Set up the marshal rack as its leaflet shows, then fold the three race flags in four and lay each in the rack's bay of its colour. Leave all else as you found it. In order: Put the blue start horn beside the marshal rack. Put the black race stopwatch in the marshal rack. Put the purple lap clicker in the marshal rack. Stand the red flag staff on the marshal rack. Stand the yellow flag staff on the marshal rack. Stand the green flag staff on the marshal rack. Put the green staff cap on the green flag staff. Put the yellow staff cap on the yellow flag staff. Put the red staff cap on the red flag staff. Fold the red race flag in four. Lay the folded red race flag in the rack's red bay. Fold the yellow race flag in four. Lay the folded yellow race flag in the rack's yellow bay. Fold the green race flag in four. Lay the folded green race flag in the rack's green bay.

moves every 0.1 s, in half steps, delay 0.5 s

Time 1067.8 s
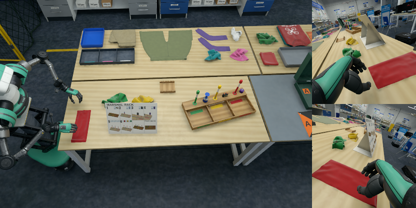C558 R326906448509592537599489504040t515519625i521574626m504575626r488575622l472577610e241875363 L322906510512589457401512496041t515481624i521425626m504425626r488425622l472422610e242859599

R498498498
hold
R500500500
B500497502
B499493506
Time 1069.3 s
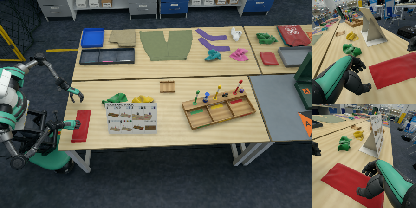C558 R330903454496591542599500511048t515515625i521578626m504579625r488579622l472581610e256881366 L324903509505591458401500490048t515485624i521422626m504422626r488422622l473419610e240856591

B494454536
B493451539
B493449540
B493446542
B492444544
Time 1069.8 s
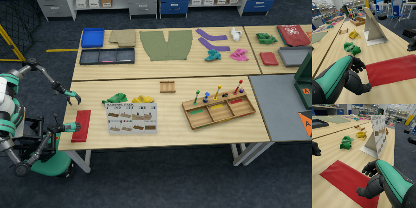C558 R331903447492591541598500520048t515515625i521578626m504579625r488579622l472581610e266881353 L319903501509591458402500480048t515485624i521422626m504422626r488422622l473419610e228856576

B492442546
B492441547
B492439548
B491438549
B492437549
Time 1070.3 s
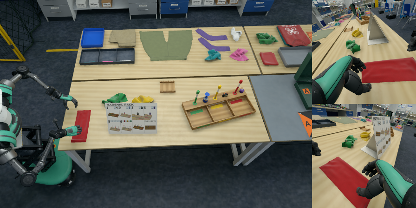C558 R334903439486591540594500534048t515515625i521578626m504579625r488579622l472581610e282881337 L315903491515590460406500467048t515485624i521422626m504422626r488422622l473419610e215856552

B492436550
B492435551
B491435551
B491435551
B491435551
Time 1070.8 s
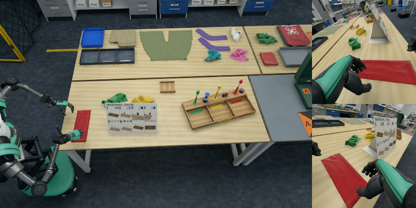C558 R338903429479591537587500549048t515515625i521578626m504579625r488579622l472581610e304881321 L311903478521591463413500451048t515485624i521422626m504422626r488422622l473419610e202856522

B492436550
B492437549
B492437549
B492438549
B492440547
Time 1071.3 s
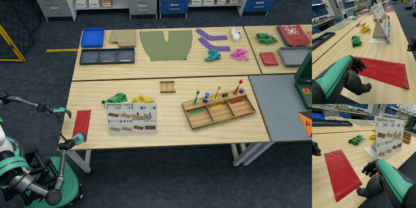C558 R345903420473591532577500564048t515515625i521578626m504579625r488579622l472581610e331881307 L310903463527591467423500436048t515485624i521422626m504422626r488422622l473419610e195856487

B492442546
B492444544
B493446543
B493448541
B493450539
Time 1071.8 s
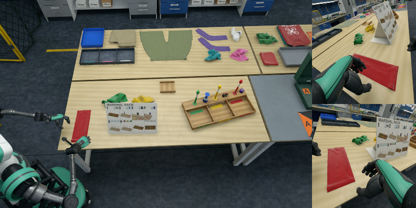C558 R353903413468591527565500576048t515515625i521578626m504579625r488579622l472581610e359881299 L311903448533591473435500424048t515485624i521422626m504422626r488422622l473419610e194856452

B493453537
B493456535
B494459532
B494462529
B495465527
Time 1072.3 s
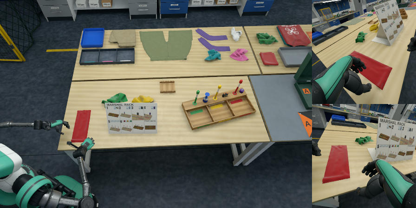C558 R361903408464591522552500585048t515515625i521578626m504579625r488579622l472581610e385881296 L314903437536591478447500415048t515485624i521422626m504422626r488422622l473419610e198856421

B495469525
B496473522
B496477519
L498500501 B497480515
B497484512
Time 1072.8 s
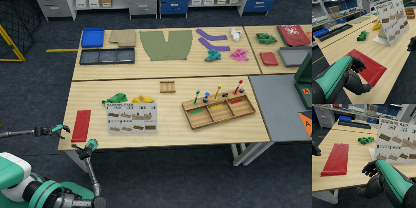C558 R368903404462591518542500591048t515515625i521578626m504579625r488579622l472581610e405881296 L318903427539591482457500410048t515485624i521422626m504422626r488422622l473419610e204856398

B498487510
B499491507
hold
B502497504
B508492513
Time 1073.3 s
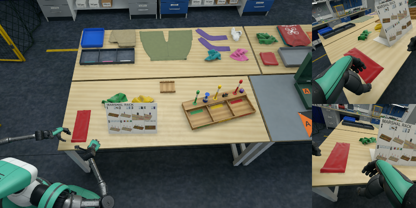C558 R372903403461591515536500593048t515515625i521578626m504579625r488579622l472581610e417881298 L321903423540591485464500407048t515485624i521422626m504422626r488422622l473419610e209856385

B517483527
B527476539
B534470548
B538466554
B540464558
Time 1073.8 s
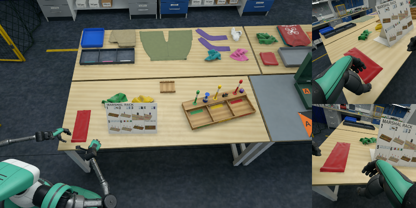C558 R373903403461591514534500594048t515515625i521578626m504579625r488579622l472581610e421881299 L321903422540590486466500406048t515485624i521422626m504422626r488422622l473419610e211856381

B540465558
B537468554
B532472546
B524478535
B515486522
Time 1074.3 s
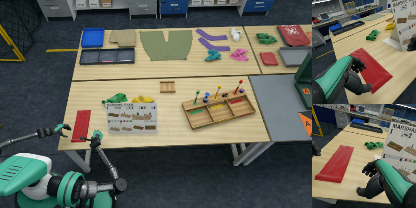C558 R374903423459591508519500598048t515515625i521578626m504579625r488579622l472581610e436881324 L320904434542591492481500402048t515485624i521422626m504422626r488422622l473419610e217856376

hold
hold
hold
hold
hold
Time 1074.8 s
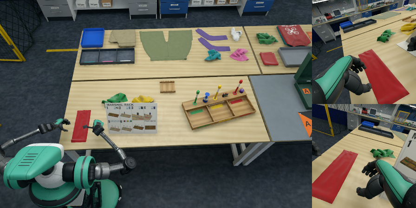C558 R372903445458591501503500600048t515515625i521578626m504579625r488579622l472581610e449881359 L316904446542591499497500400048t515485624i521422626m504422626r488422622l473419610e224856372

hold
hold
hold
Li499499500
Lt500504501i499494501m500506497r500502499
